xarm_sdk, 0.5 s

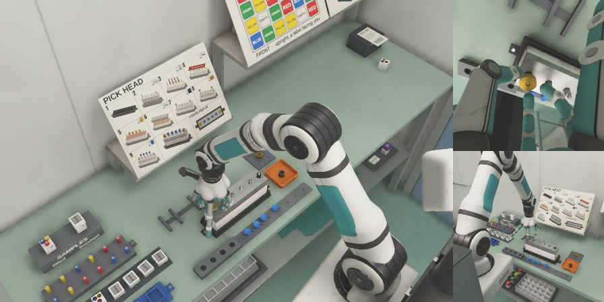R 560 0 132, 0 0 -100, -61 -79 0, 36, tips 0 -26 146, 108 -35 134, 16 21 146, -15 21 146, -111 -36 131. Camera -5 597 1409, 41 -48 -78, -76 -65 0
arm.set_servo_cartesian([560.0, -0.3, 131.5, 179.9, 0.2, -37.4])
arm.set_gripper_position(191)
arm.move_thumb(0.0, -25.6, 146.4)
arm.move_index(107.9, -35.3, 133.6)
arm.move_middle(15.6, 20.6, 146.4)
arm.move_ring(-14.8, 21.3, 146.3)
arm.move_little(-111.2, -36.2, 130.8)

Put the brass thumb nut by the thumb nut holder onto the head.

arm.set_servo_cartesian([574.2, -72.9, 156.6, 179.9, 0.1, -1.7])
arm.set_gripper_position(192)
arm.move_thumb(0.0, -25.7, 146.4)
arm.move_index(113.2, -36.6, 129.5)
arm.move_middle(15.8, 20.5, 146.7)
arm.move_ring(-14.9, 21.4, 146.1)
arm.move_little(-113.3, -37.3, 128.6)
